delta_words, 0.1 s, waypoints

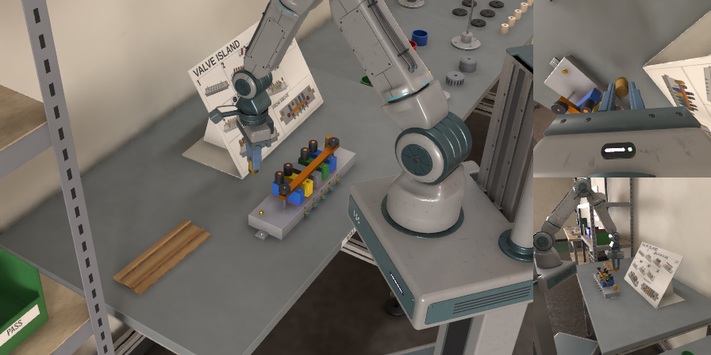R -30 1056 1417, 0 100 0, -35 0 94, 23. Base. Camera 1148, 0 62 79, 100 0 0

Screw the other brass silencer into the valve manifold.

R left 21 up 9 near 41 ccw 44 close 22 B500500500
